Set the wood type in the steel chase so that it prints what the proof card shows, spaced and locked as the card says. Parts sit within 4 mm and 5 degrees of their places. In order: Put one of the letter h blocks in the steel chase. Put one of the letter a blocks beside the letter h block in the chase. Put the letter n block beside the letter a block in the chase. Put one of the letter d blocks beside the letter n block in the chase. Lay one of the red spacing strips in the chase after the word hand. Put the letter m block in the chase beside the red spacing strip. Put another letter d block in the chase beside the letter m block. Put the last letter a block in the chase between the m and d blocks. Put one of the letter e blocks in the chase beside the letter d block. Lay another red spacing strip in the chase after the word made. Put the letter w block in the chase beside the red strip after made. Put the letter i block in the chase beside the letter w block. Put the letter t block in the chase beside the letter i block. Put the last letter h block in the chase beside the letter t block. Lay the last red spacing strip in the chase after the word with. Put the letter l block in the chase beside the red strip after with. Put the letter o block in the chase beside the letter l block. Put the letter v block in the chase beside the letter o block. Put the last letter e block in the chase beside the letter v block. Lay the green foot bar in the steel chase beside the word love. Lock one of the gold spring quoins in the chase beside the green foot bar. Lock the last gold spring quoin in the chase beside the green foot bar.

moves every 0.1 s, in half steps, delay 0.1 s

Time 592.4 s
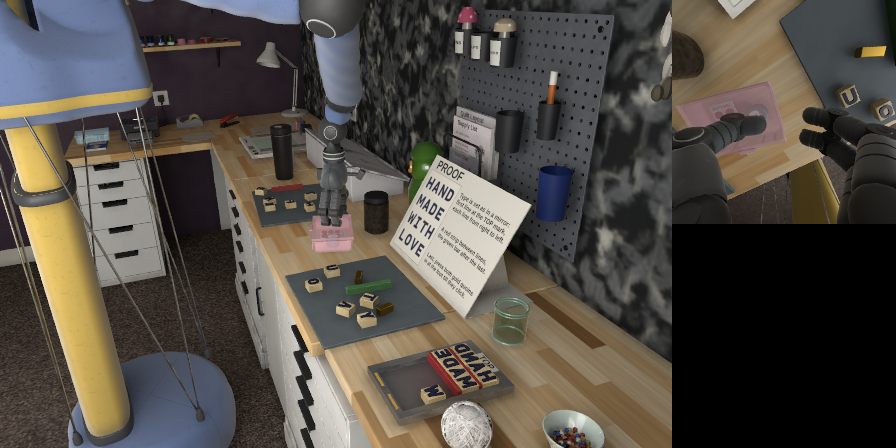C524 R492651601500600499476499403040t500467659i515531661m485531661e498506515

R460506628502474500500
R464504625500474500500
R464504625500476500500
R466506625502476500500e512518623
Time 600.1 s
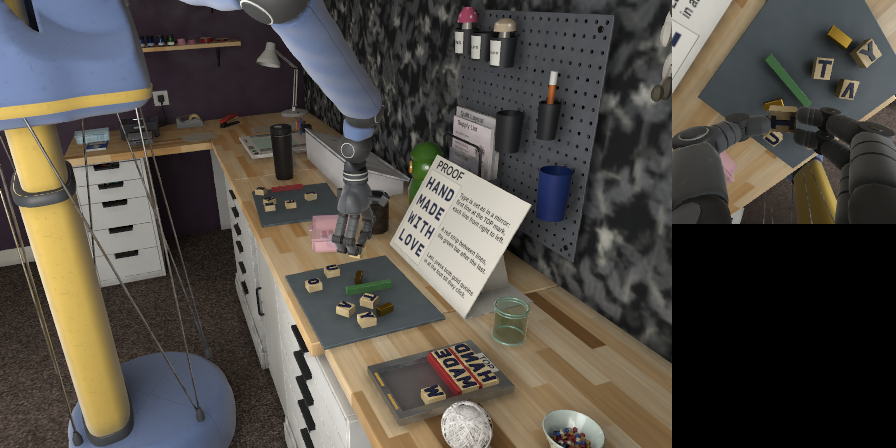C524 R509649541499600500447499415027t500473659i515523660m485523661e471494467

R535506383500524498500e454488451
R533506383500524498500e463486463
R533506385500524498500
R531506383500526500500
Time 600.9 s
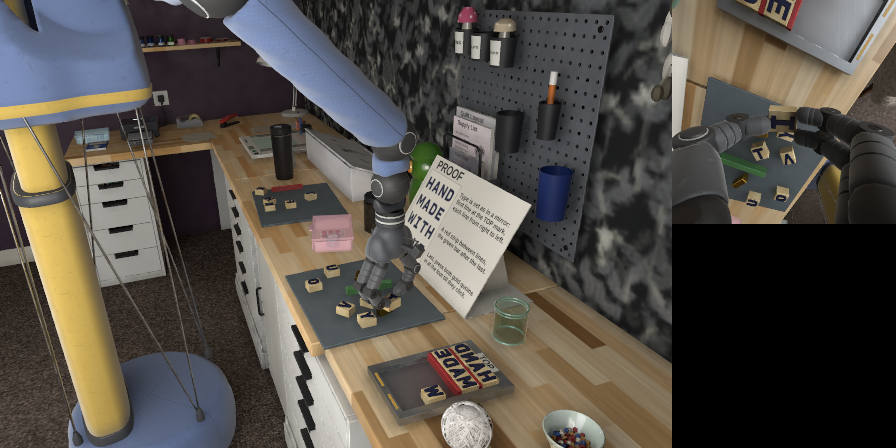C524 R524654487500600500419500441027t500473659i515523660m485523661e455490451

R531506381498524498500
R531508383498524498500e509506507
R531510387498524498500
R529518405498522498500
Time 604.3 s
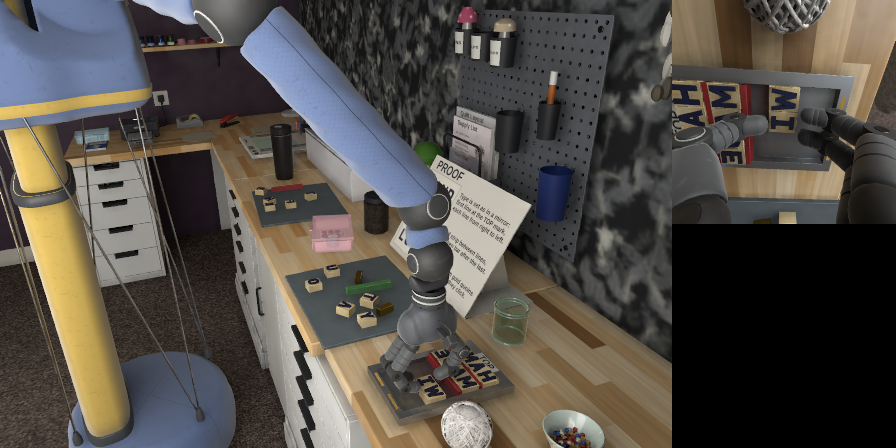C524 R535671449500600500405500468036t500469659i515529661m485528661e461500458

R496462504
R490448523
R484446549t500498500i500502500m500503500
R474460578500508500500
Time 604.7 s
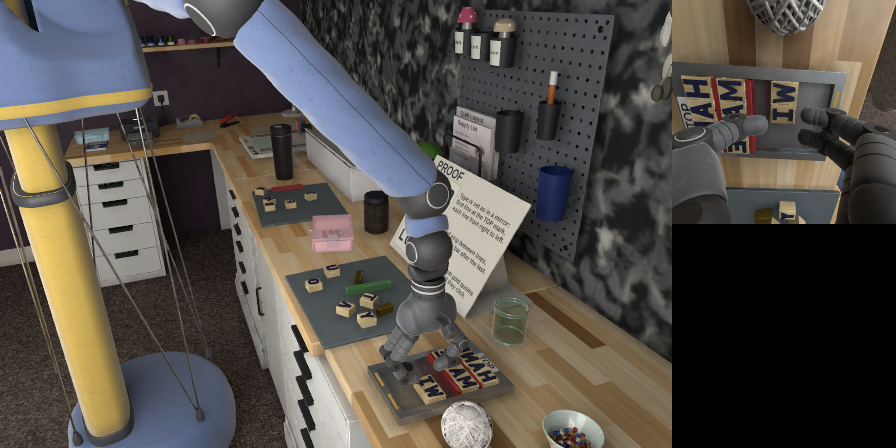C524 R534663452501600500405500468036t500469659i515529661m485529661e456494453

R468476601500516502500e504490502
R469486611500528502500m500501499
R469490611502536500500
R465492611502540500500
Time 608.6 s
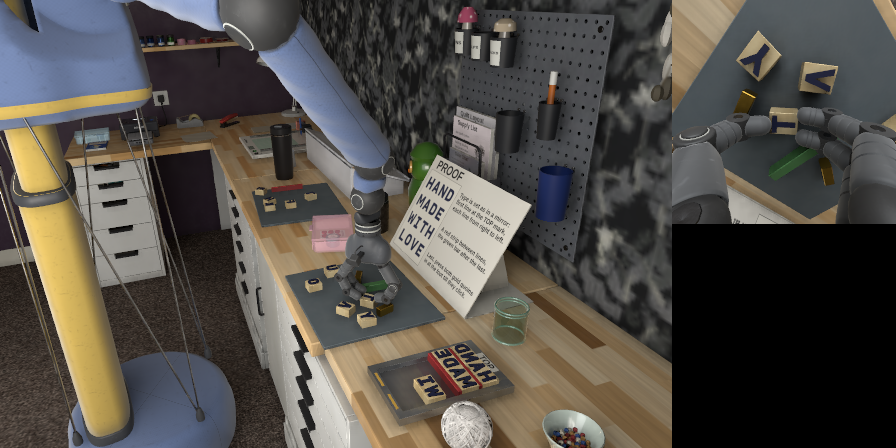C524 R513672524500600500413500550029t500473658i515524659m485525659e469503466

hold
Rm500494498
Rt500508497
Ri500492498
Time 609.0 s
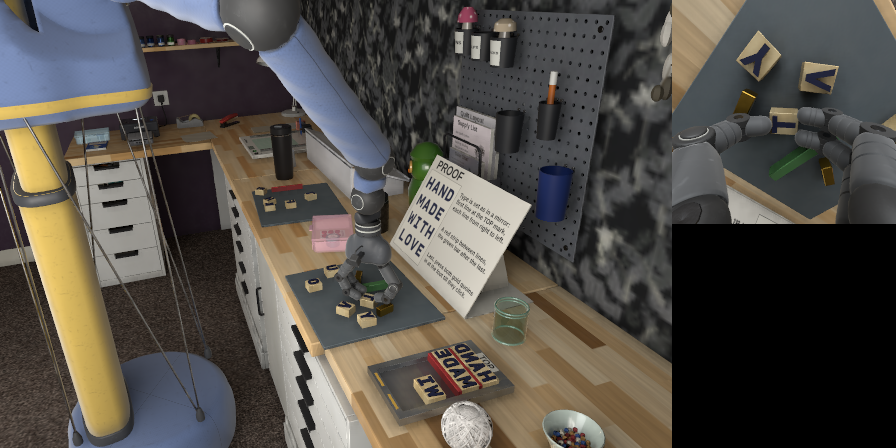C524 R513672524500600500413500550028t500474658i515525659m485525659e469503466

hold
hold
R496480502
R498460498
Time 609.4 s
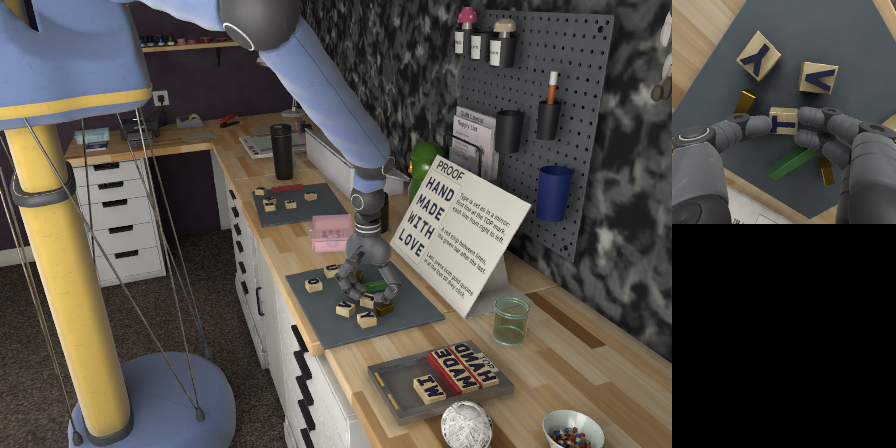C524 R513670525500600500413500550028t500474659i515524660m485524659e468503466

R502448476
R508446449500498500500e476468470
R522458416500490500500
R530476389500480500500
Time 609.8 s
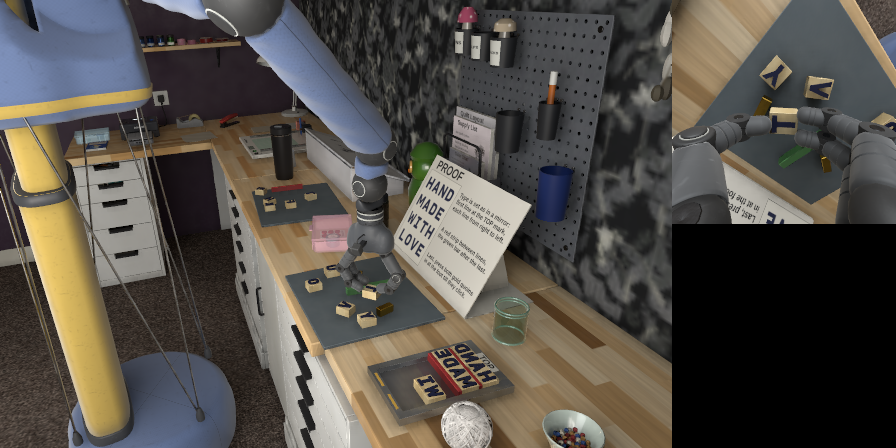C524 R516660514501600500412501547028t500474659i515524660m485524659e462496458

R533488379500466500500
R533492381498456500500
R533492385498452500500
R533490385500452500500
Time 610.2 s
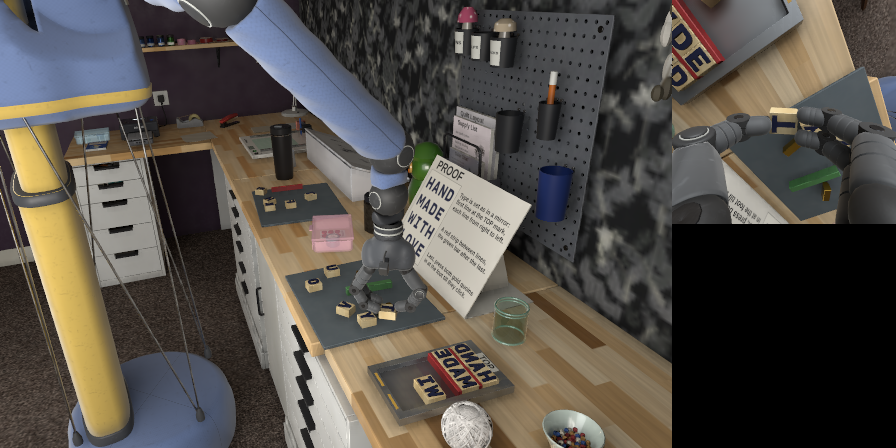C524 R524659487500600500402500518028t500474659i515524660m485524659e456493452

R533490383500452500500e498496498
R531496385498452498500e506498506
R525508404498456498500
R514520427498462498500
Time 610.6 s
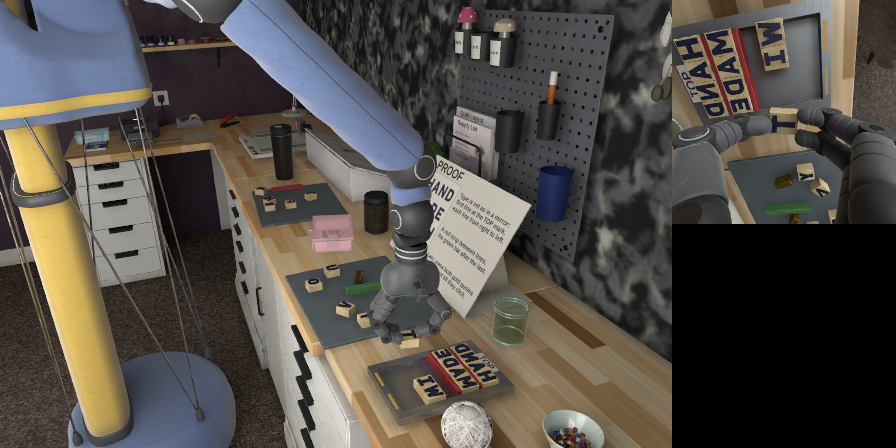C524 R530659465500600500401500486028t500474659i515524660m485524659e455492452

R507524459500474498500
R501522486500484498500
R498512498
R496502500
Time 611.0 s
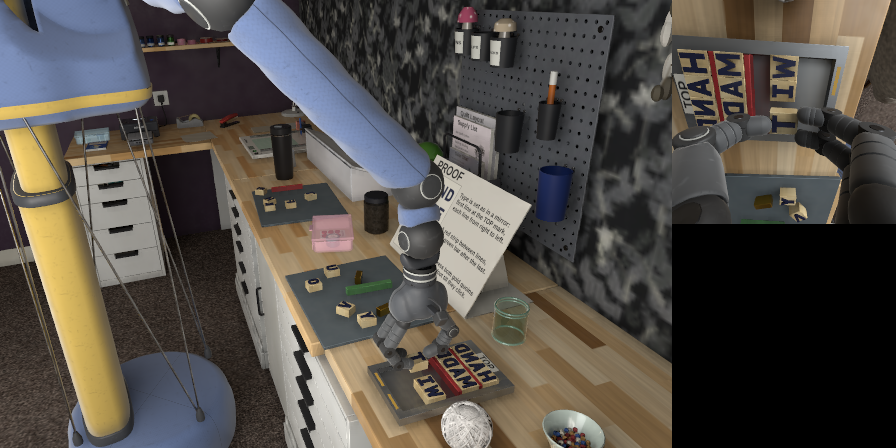C524 R532664457500600501405500468028t500474659i515524660m485524659e457495454

R498498500
hold
hold
hold
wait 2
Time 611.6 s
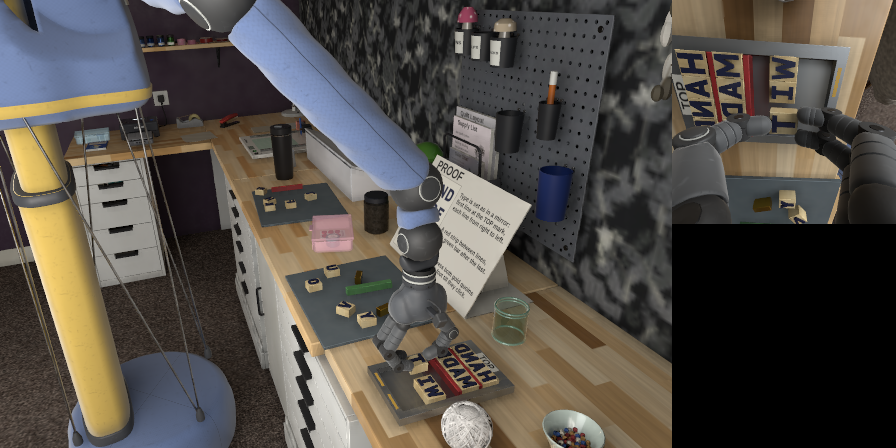C524 R532665456500600500405500468028t500474659i515524660m485524659e457495454

R496494502
hold
R498496502i500492496
hold
hold
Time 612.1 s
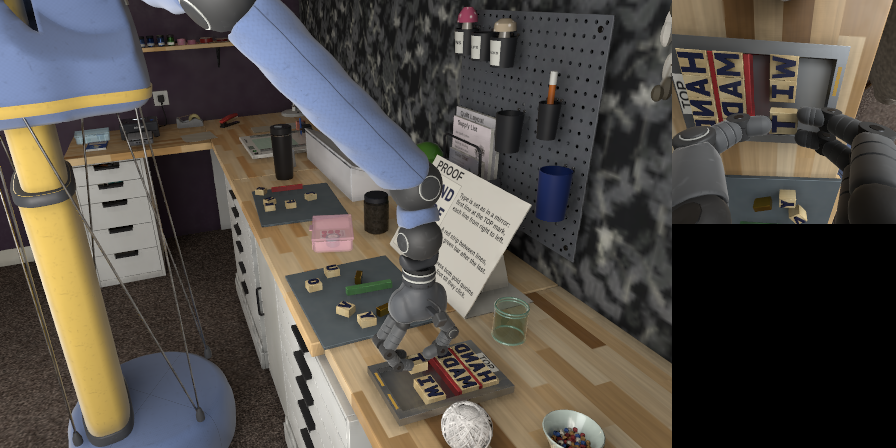C524 R532665457500600500405500468028t500474659i515524660m485524659e457495454

R498508500
R498520498
R498522496
R500516496
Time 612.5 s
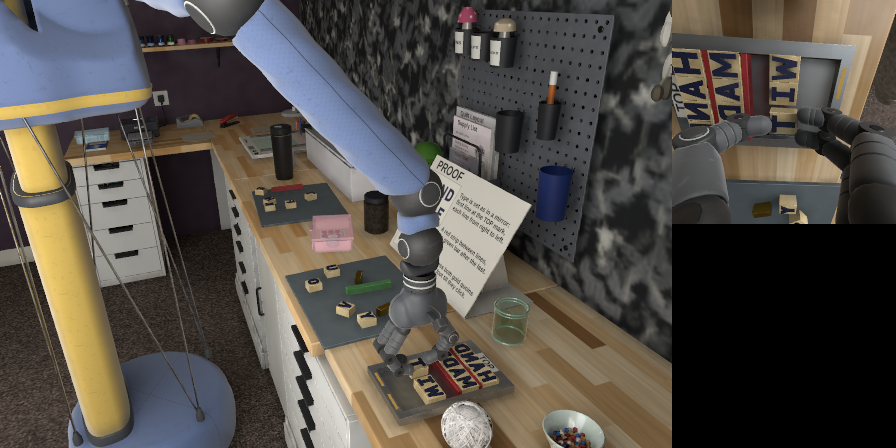C524 R532669456500600500405500468028t500474659i515524660m485524659e459497456

R500508494
R499502492t500506497i500494497m500496499
Rt500502499i500498499m500499500
Rt500499500i500501500m500501500
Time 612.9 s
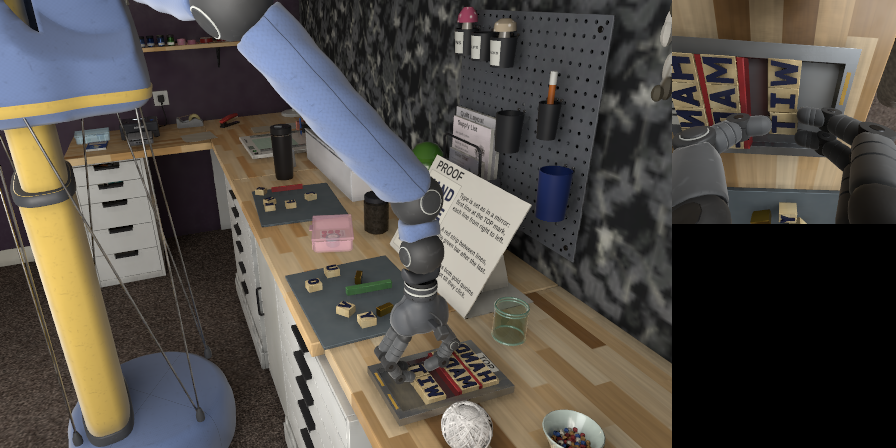C524 R533671455500600500405500468028t500474659i515524660m485524659e460499457

R496498498t500498500i500502500m500502500
Rt500496500i500504500m500504500
Ri500504500m500503500
hold
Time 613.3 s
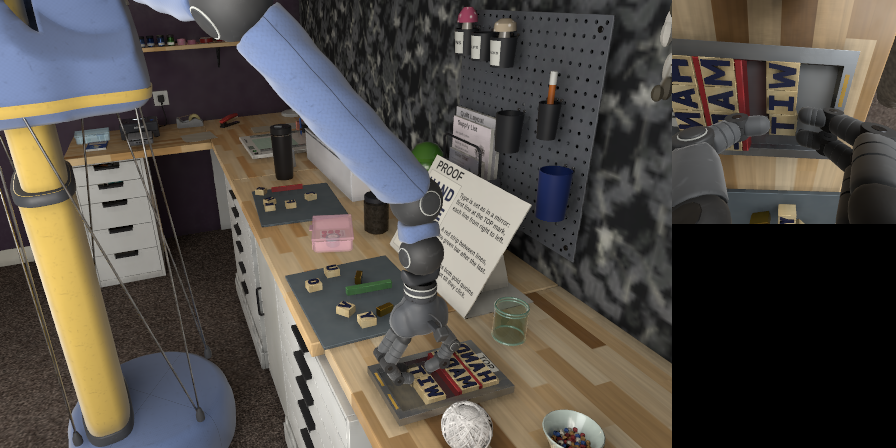C524 R532671455500600500405500468034t500470659i515527660m485527659e460499457

hold
Rm500501501
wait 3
R498476502
R496456506
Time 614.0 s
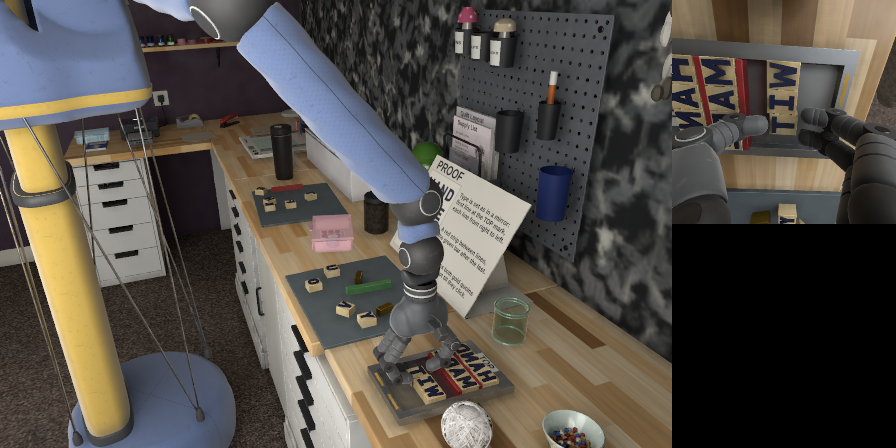C524 R532671455500600500405500468036t500469659i515529660m485529660e460499457

R488446525
R478446554t500498500i500502500m500502500
R464460583500498502500
R452478606500496502500i500502500
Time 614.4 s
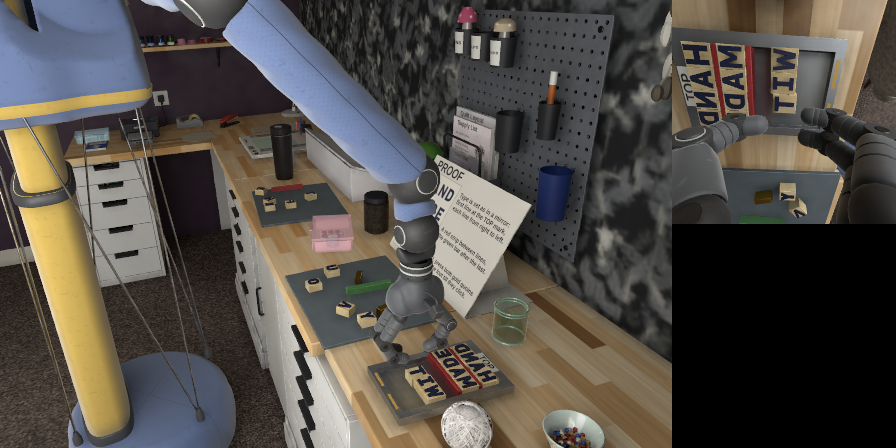C524 R530661461501600500405501468037t500469659i515529660m485529660e454493452

R449486616500496500500
R449488620500494500500e513498509
R449486624500494502500
R452484626500494502500
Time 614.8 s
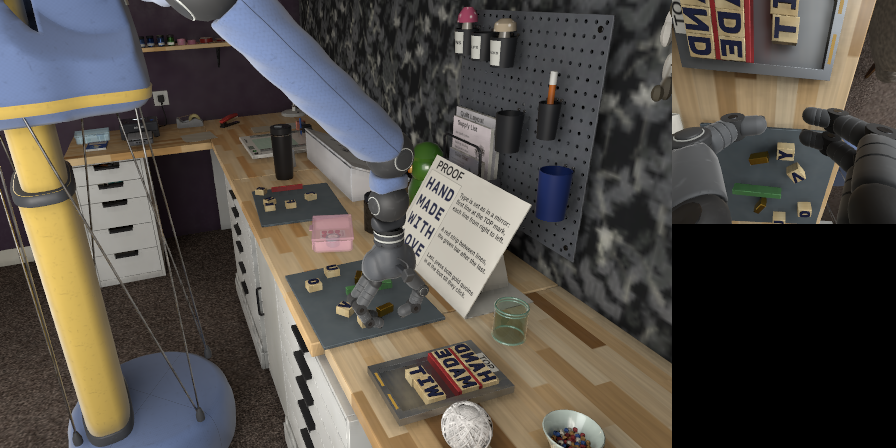C524 R520657485501600499406501465040t500468659i515531660m485530660e453491450

R447484620502494502500
R447480616502494502500
R449480616500492502500e534508529
R449484618500492500500e541510537
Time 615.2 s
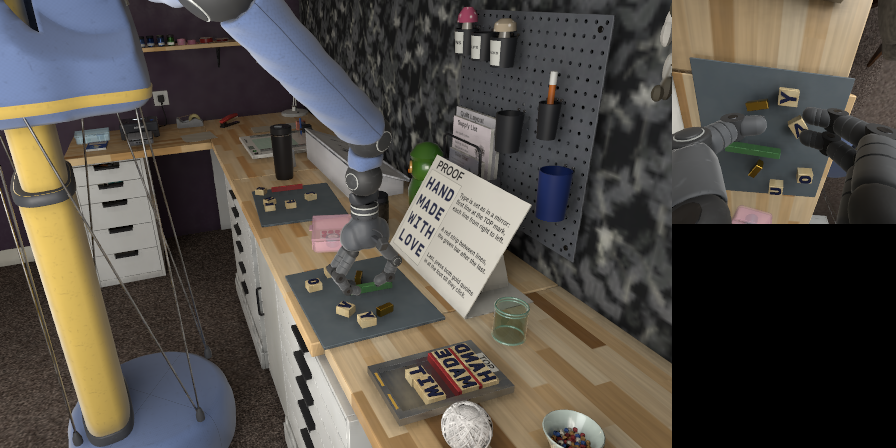C524 R508654516500600500408500460040t500468659i515531660m485530660e459492455

R449484620502494500500e541512539
R447484620502494502500e546514545
R447486620500494502500e552518554
R449488620500494500500e555522562
